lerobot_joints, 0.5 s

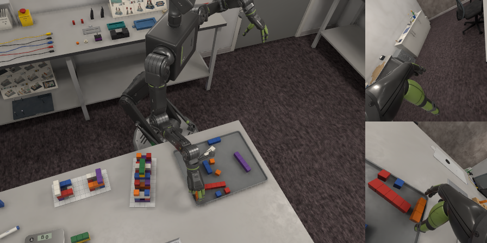R joints 7 14 31 96 -3 -74 17, 419 -517 54, 0 0 -100, 67 -74 0, 85, tips 15 -3 125, 23 97 126, 7 97 125, -10 40 66, -21 39 60. L joints 20 72 12 134 73 -98 38, 368 344 366, 0 0 -100, -100 0 0, 96, tips 15 12 123, 21 -106 124, 4 -106 125, -13 -107 122, -28 -104 102. Torso joints 445. Base. Camera 542 -1142 1469, -21 55 -81, 90 42 6
{"right_j1.pos": 7.0, "right_j2.pos": 13.5, "right_j3.pos": 31.5, "right_j4.pos": 96.2, "right_j5.pos": -2.7, "right_j6.pos": -73.6, "right_j7.pos": 17.1, "right_grip.pos": 89, "right_thumb_x.pos": 14.6, "right_thumb_y.pos": -3.1, "right_thumb_z.pos": 124.5, "right_index_x.pos": 23.5, "right_index_y.pos": 96.8, "right_index_z.pos": 125.7, "right_middle_x.pos": 6.8, "right_middle_y.pos": 96.9, "right_middle_z.pos": 125.3, "right_ring_x.pos": -9.8, "right_ring_y.pos": 40.3, "right_ring_z.pos": 65.9, "right_little_x.pos": -21.4, "right_little_y.pos": 39.2, "right_little_z.pos": 59.7, "left_j1.pos": 19.6, "left_j2.pos": 71.6, "left_j3.pos": 12.5, "left_j4.pos": 133.6, "left_j5.pos": 73.3, "left_j6.pos": -97.9, "left_j7.pos": 37.7, "left_grip.pos": 100, "left_thumb_x.pos": 15.0, "left_thumb_y.pos": 12.0, "left_thumb_z.pos": 123.1, "left_index_x.pos": 21.1, "left_index_y.pos": -105.6, "left_index_z.pos": 124.2, "left_middle_x.pos": 4.0, "left_middle_y.pos": -106.2, "left_middle_z.pos": 125.3, "left_ring_x.pos": -12.6, "left_ring_y.pos": -106.9, "left_ring_z.pos": 121.5, "left_little_x.pos": -28.2, "left_little_y.pos": -104.4, "left_little_z.pos": 102.2, "t1.pos": 444.8, "forward.pos": 0.0, "left.pos": 0.0, "turn_left.pos": 0.0}

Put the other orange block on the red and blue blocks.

{"right_j1.pos": 6.2, "right_j2.pos": 12.6, "right_j3.pos": 31.2, "right_j4.pos": 91.5, "right_j5.pos": -3.4, "right_j6.pos": -67.9, "right_j7.pos": 17.9, "right_grip.pos": 88, "right_thumb_x.pos": 14.7, "right_thumb_y.pos": -2.2, "right_thumb_z.pos": 124.5, "right_index_x.pos": 23.4, "right_index_y.pos": 97.0, "right_index_z.pos": 125.7, "right_middle_x.pos": 6.8, "right_middle_y.pos": 97.1, "right_middle_z.pos": 125.3, "right_ring_x.pos": -9.9, "right_ring_y.pos": 40.4, "right_ring_z.pos": 66.0, "right_little_x.pos": -21.1, "right_little_y.pos": 39.2, "right_little_z.pos": 59.8, "left_j1.pos": 19.5, "left_j2.pos": 71.6, "left_j3.pos": 12.5, "left_j4.pos": 133.6, "left_j5.pos": 73.3, "left_j6.pos": -97.9, "left_j7.pos": 37.7, "left_grip.pos": 100, "left_thumb_x.pos": 15.0, "left_thumb_y.pos": 12.0, "left_thumb_z.pos": 123.1, "left_index_x.pos": 21.1, "left_index_y.pos": -105.6, "left_index_z.pos": 124.2, "left_middle_x.pos": 4.0, "left_middle_y.pos": -106.2, "left_middle_z.pos": 125.3, "left_ring_x.pos": -12.6, "left_ring_y.pos": -106.9, "left_ring_z.pos": 121.5, "left_little_x.pos": -28.2, "left_little_y.pos": -104.4, "left_little_z.pos": 102.2, "t1.pos": 444.8, "forward.pos": 0.0, "left.pos": 0.0, "turn_left.pos": 0.0}
